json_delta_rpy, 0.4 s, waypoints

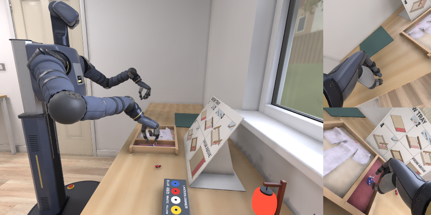R 499 -214 55, 5 -1 -100, 100 -5 5, 16, tips 15 25 124, 15 68 125, 6 43 74, -10 40 66, -22 39 59. L 502 262 176, 0 0 -100, -97 22 0, 4, tips 9 -15 124, 18 -28 115, 5 -40 120, -13 -47 121, -28 -49 109. Base. Camera 418 -974 408, 16 96 -24, 99 -16 2

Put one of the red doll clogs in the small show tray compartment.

{"right": {"position": {"x": 0.5, "y": -0.2, "z": 23.0}, "thumb": {"thumb_x": 0.0, "thumb_y": 0.6, "thumb_z": 0.0}, "index": {"index_x": -0.3, "index_y": -0.6, "index_z": 0.2}, "middle": {"middle_x": -0.3, "middle_y": 0.0, "middle_z": -0.7}, "ring": {"ring_x": 0.0, "ring_y": -0.1, "ring_z": 0.0}, "little": {"little_x": 0.3, "little_y": 0.1, "little_z": -0.5}}, "left": {"position": {"x": -0.2, "y": 0.1, "z": 0.2}, "thumb": {"thumb_x": 0.2, "thumb_y": 0.9, "thumb_z": 0.6}, "index": {"index_x": 0.0, "index_y": 0.3, "index_z": 0.3}, "middle": {"middle_x": -0.1, "middle_y": 0.2, "middle_z": -0.1}, "ring": {"ring_x": 0.0, "ring_y": -0.4, "ring_z": -0.3}, "little": {"little_x": -0.3, "little_y": -0.8, "little_z": -0.1}}}
